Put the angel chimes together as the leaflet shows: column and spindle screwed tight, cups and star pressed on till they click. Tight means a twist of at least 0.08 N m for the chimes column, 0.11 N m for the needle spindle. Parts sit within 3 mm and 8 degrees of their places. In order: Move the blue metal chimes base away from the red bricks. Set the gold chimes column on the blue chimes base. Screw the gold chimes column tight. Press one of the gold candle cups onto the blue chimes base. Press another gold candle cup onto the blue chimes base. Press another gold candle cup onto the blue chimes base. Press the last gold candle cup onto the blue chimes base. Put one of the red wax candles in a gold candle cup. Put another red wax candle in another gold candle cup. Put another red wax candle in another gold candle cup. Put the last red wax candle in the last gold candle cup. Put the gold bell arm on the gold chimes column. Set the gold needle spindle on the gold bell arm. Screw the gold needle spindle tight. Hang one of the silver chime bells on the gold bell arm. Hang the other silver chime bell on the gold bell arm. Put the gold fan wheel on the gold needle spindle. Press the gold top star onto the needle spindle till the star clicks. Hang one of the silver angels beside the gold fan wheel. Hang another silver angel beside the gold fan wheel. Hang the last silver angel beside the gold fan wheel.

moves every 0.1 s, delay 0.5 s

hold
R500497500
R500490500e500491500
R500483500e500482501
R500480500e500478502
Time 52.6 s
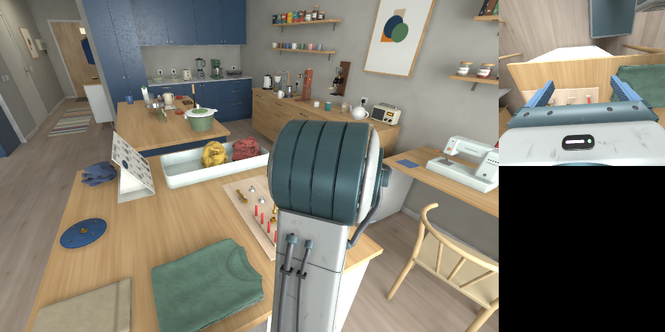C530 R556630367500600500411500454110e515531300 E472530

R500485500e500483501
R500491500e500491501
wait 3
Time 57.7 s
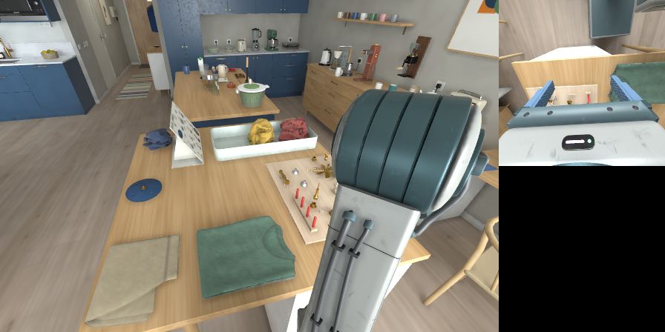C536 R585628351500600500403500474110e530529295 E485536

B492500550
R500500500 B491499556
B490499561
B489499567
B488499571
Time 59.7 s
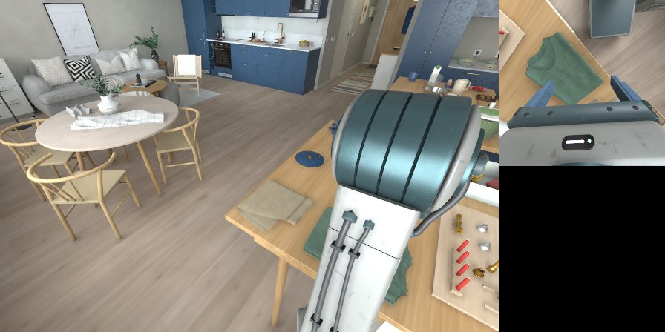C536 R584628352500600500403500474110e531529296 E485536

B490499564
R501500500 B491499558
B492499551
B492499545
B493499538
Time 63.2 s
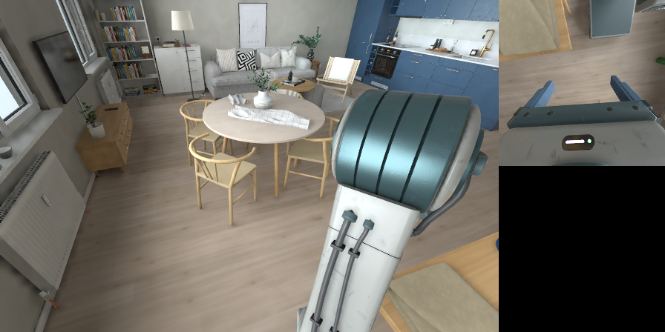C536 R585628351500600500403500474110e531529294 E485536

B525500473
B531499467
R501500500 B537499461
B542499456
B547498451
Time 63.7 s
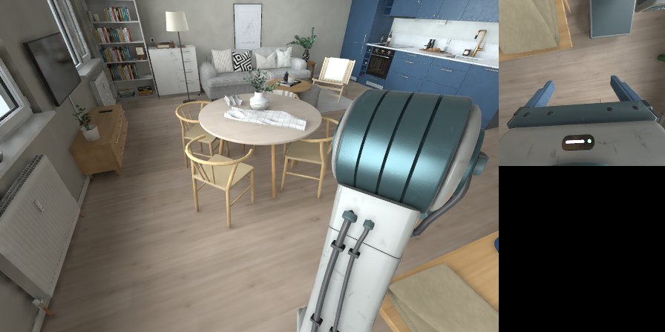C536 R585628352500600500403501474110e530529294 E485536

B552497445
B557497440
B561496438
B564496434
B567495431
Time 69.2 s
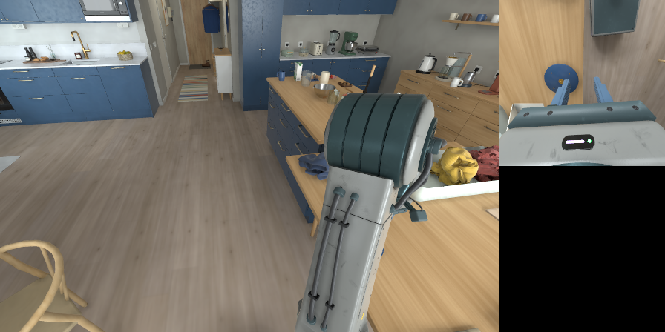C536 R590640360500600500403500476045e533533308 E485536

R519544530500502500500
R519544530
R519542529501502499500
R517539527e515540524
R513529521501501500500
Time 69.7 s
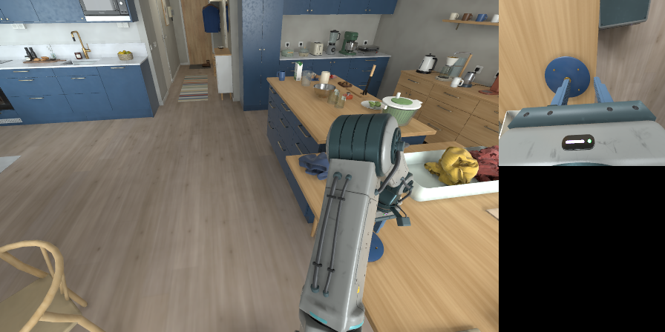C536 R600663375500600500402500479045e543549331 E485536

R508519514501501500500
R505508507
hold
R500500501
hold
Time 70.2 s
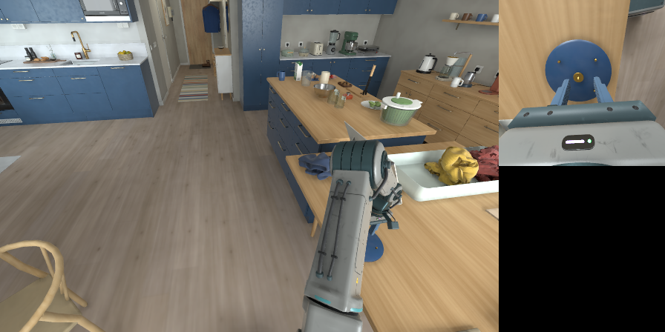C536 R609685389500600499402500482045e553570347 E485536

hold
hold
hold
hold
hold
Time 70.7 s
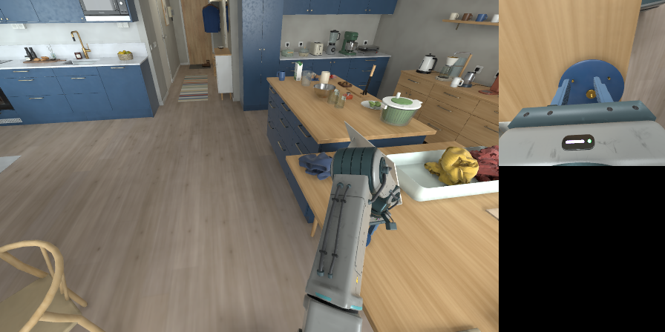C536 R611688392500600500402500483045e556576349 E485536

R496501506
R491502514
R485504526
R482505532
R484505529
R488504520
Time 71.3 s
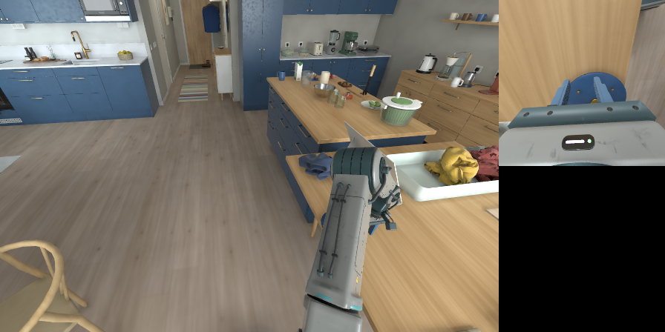C536 R611688392500600500402500483045e556576349 E485536

R494502510
R498500503500500500500
hold
hold
R500500500
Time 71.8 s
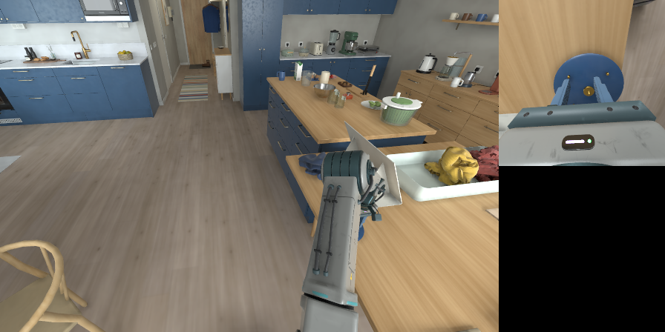C536 R604690404500600500402500483045e552581354 E485536

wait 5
R498500503
R496501507
R494503512
R493505513
R494511510
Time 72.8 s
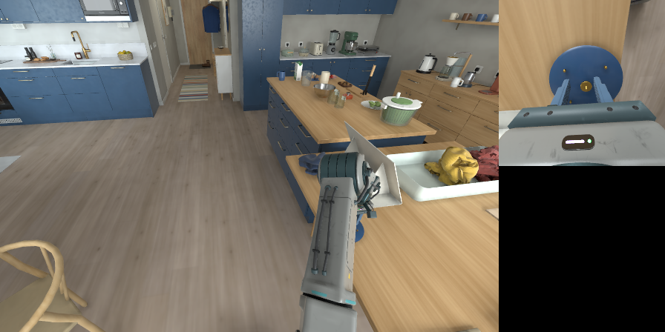C536 R602690407500600500402500483045e551583355 E485536

R496517506
R499516503
R500511501
R500505500
hold
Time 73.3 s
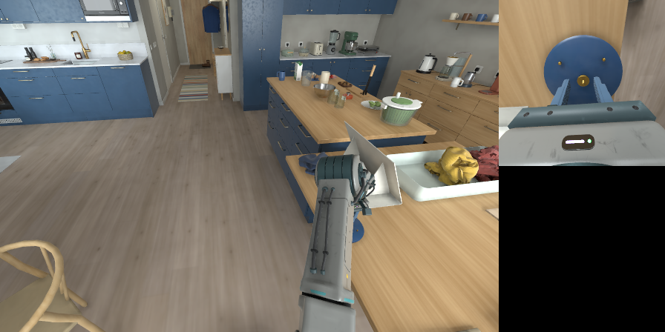C536 R600692411500600500402500483045e550585356 E485536

hold
R500499500500500500460
R500499500500500500460
R500500500500500500472
hold
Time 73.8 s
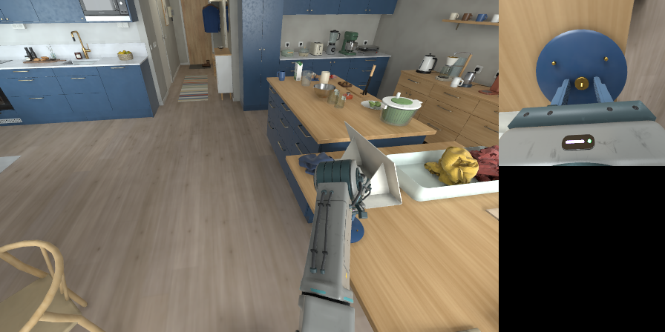C536 R599698413500600500402500483045e551590358 E485536

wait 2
R500494500
R499486500
R495474498e490483497
R489464495
R477460491
R467465487
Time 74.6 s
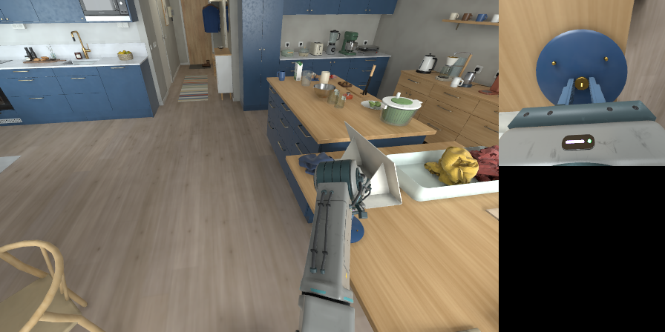C536 R599698413500600500402500483028e551590358 E485536

R459470483
R455474481
R454474480
R454474480
R455475481
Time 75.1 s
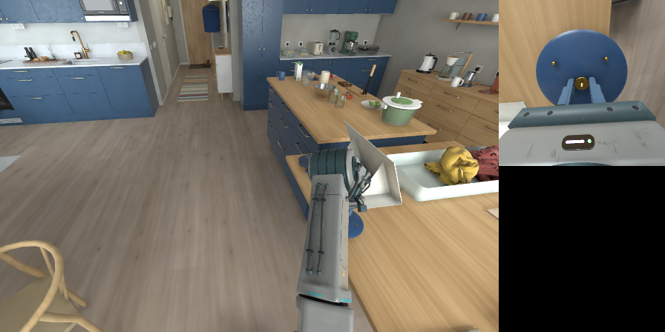C536 R592685410500600500401500483028e545580355 E485536

R454475481e468474478
R455475481e469475476
R454474481e472475474
R455474481e476476471
R455475480e478478470
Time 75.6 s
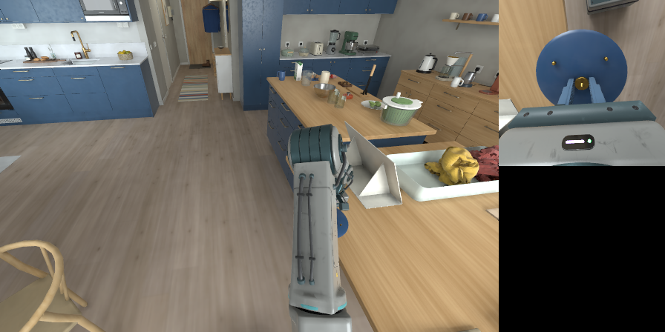C536 R570674400500600500401500483028e530562346 E485536

R455476480e480480469
R454475481e482481468
R456476482e485483468
R460477483e489485470
R470482487e494490478
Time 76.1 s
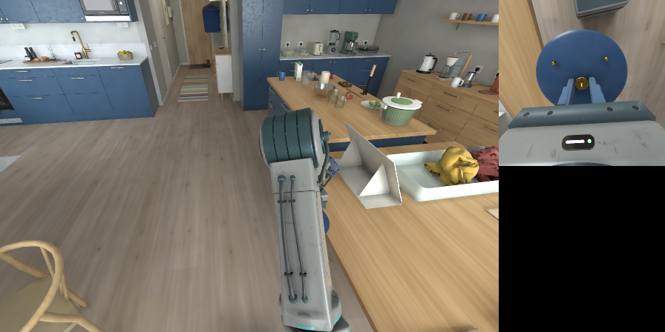C536 R546663390500600500401500483028e514548333 E485536

R480487491e497493485
R491492496500500500500e499497493
R497495499e500499498
R500496500e501501500
Re501500499
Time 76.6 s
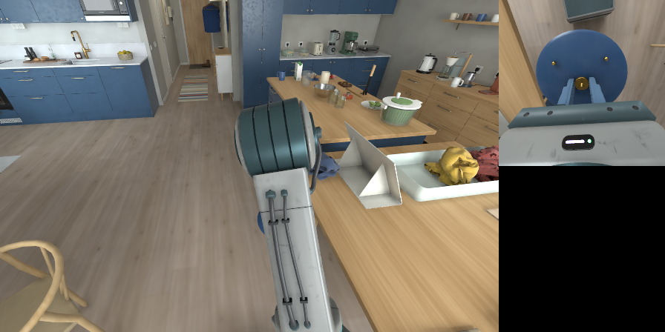C536 R524652381500600500401500483028e505539317 E485536

hold
hold
E498500
E483500
E455500
E420500
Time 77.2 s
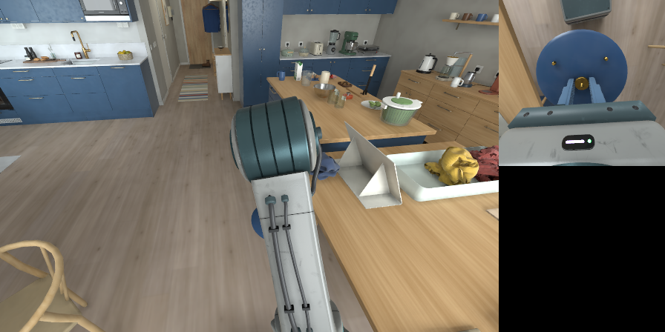C536 R521651380500600500401500483028e504537313 E485536

E389500
E368500
E360500
E368500
E391500
E426500
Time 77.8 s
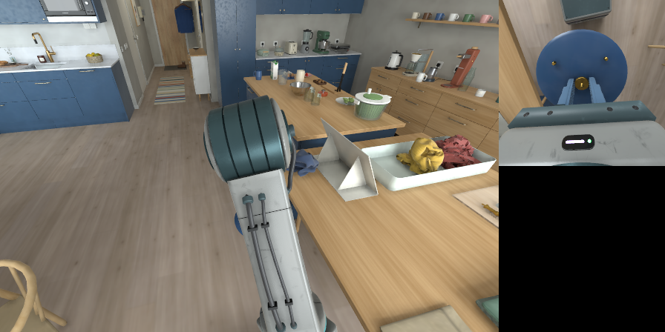C536 R499651382500600500405500469028e492537313 E477536

hold
hold
hold
hold
hold
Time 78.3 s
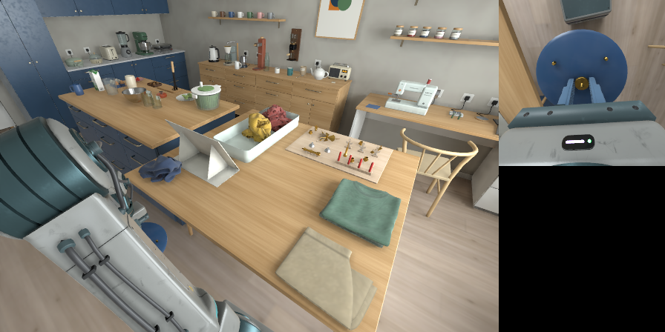C536 R403651350500600500445500416028e440537292 E438536

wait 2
E510500
E534499
E568497
E601496
E625495
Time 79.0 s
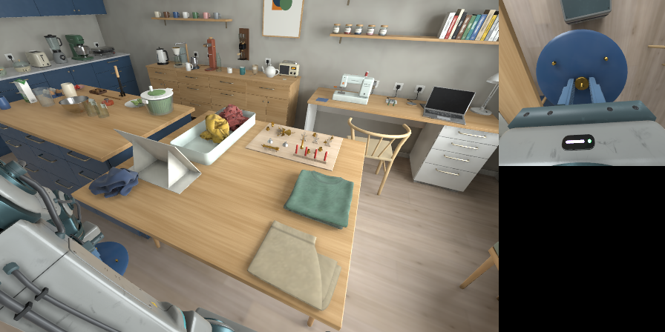C536 R387651336500600500457500410028e432537284 E430536

E634495
E627495
E603496
E568497
hold
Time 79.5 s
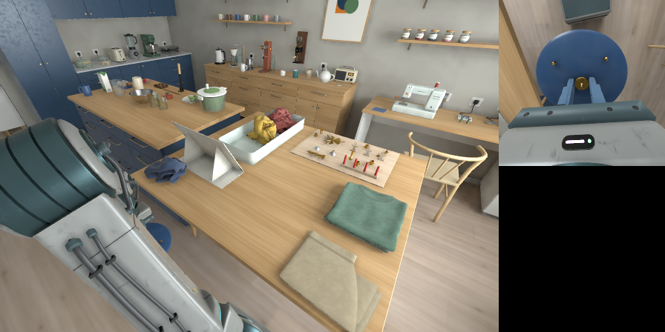C536 R421651362500600500434500425028e450537299 E446535

hold
hold
hold
hold
hold
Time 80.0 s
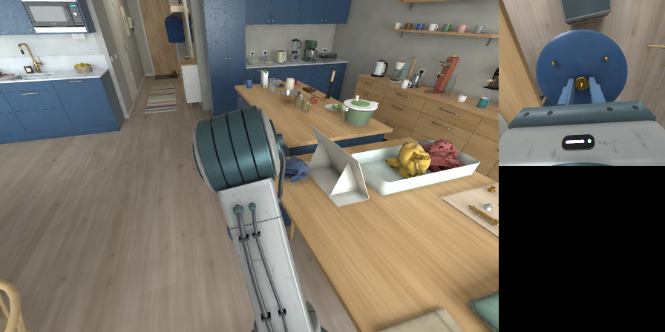C534 R503651381500600500404500472028e495538313 E478534

hold
B503500499
B511500498
B521500497
B530500496
B539500494
B547500492
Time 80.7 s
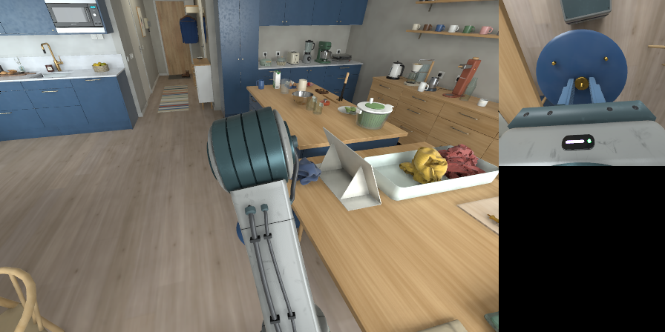C534 R508651381500600500403500475028e497538313 E480534

B554499491
B560499490
B565499490
B569500491
B572499490
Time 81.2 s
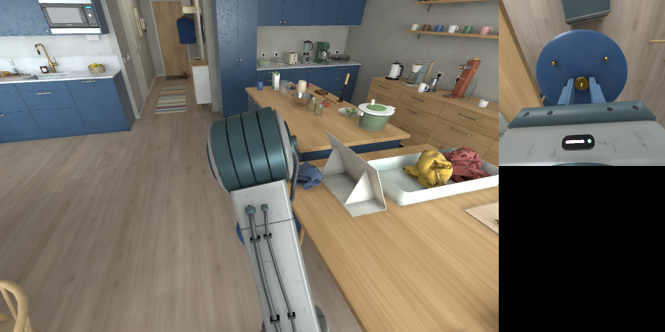C534 R508651381500600500403500475028e498538311 E480534

B573499489
B573499488
B571499490
B569499490
B565500491
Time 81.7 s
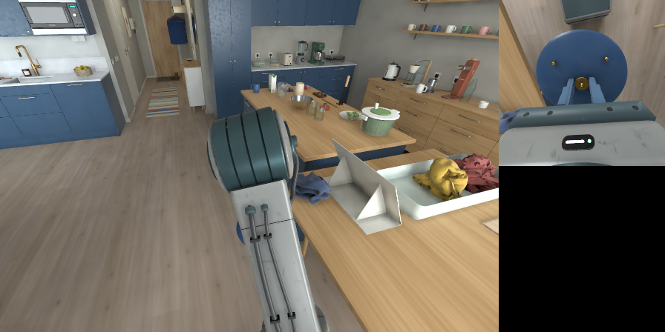C534 R508651381500600500403500475028e498538309 E480534

B560500492
B553500492
B546500491
B538500494
B529500495
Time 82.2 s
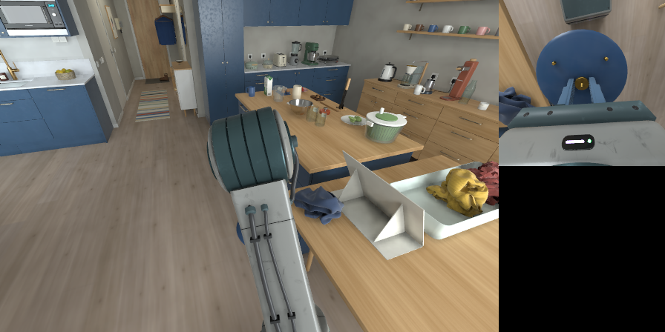C534 R508651381500600500403500475028e498538310 E480534

B520500497
B510500498
B504500499
B504500500
B508500501
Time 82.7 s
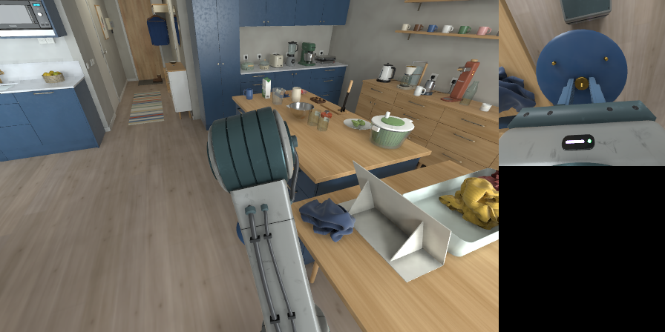C534 R508651381500600500403500475028e498538311 E480534

B513500501
B518500500
B523500500
B527500500
B531500500
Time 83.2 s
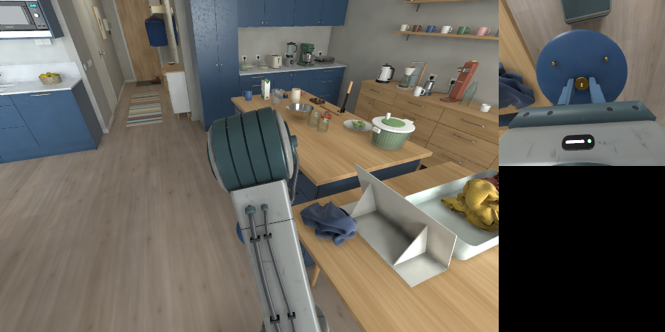C534 R508651381500600500403500475028e497538313 E480534

B535500500
B540500500
B544500499
B547500499
B551500499
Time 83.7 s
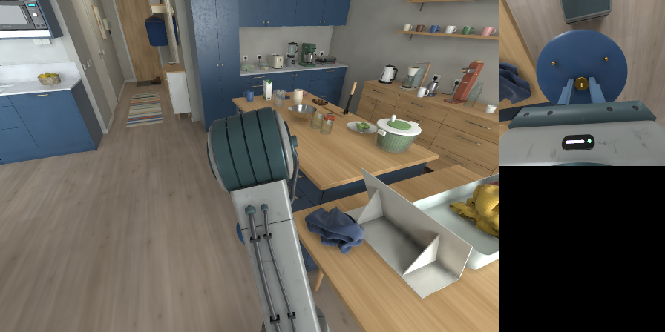C534 R508651381500600500403500475028e498538312 E480534

B554500500
B558500500
B561500500
B564500499
B566500499
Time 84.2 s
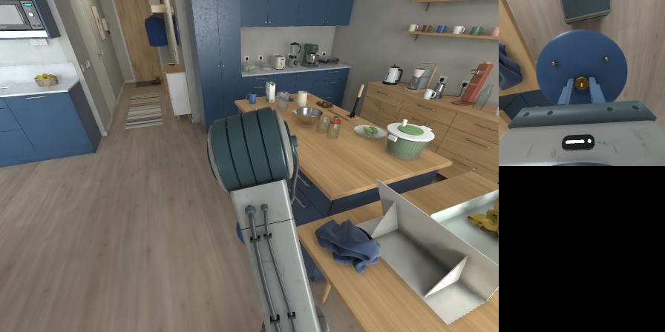C534 R508651381500600500403500475028e498538311 E480534

B568500499
B570500500
B573500500
B575500500
B576500499
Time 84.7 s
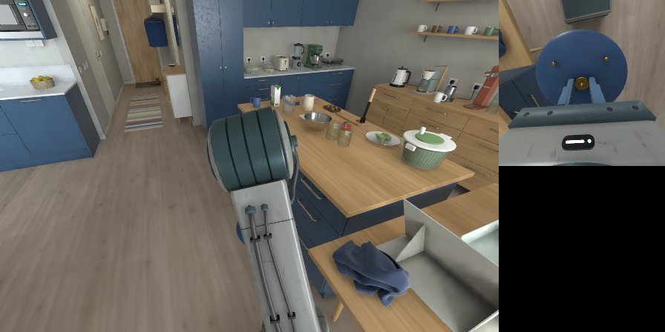C534 R508651381500600500403500475028e498538310 E480534

B577500499
B578500499
B579500499
B579500499
B579500499
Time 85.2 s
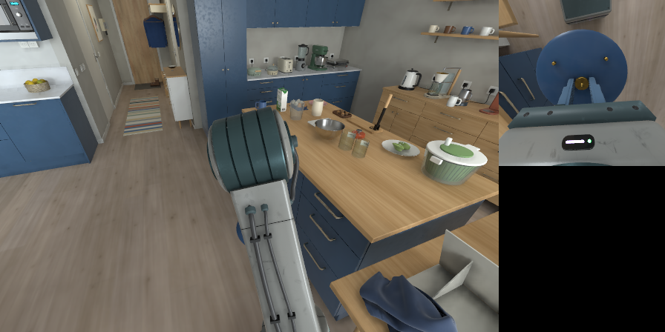C534 R508651381500600500403500475028e498538309 E480534

B579500500
B579500500
B578500500
B577500499
B576500499
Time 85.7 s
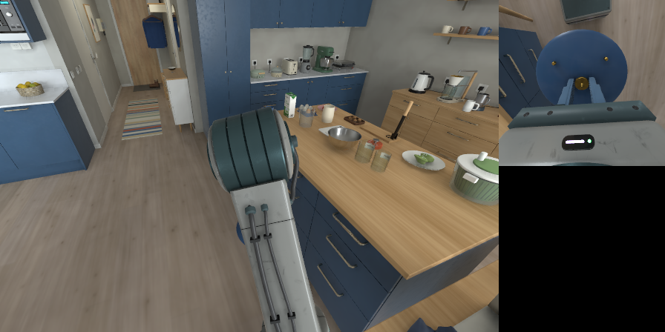C534 R508651381500600500403500475028e498538309 E480534

B575500499
B573500500
B571500500
B569500500
B566500499
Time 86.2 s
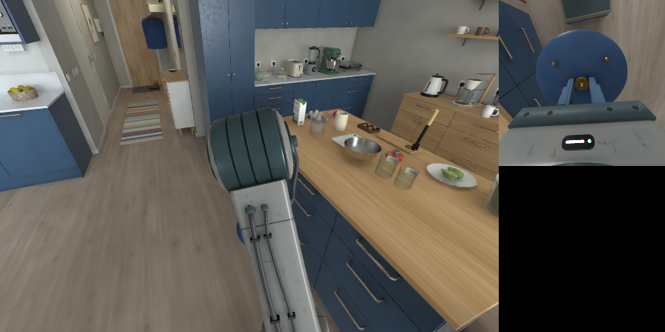C534 R508651381500600500403500475028e498538309 E480534

B563500499
B561500499
B558500500
B555500500
B551500500
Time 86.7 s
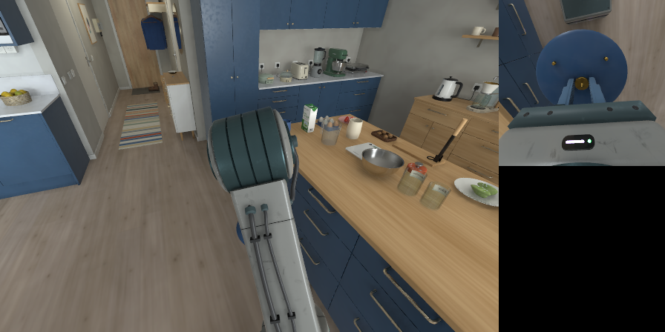C534 R508651381500600500403500475028e498538310 E480534

B548500499
B544500499
B540500500
B535500500
B531500500
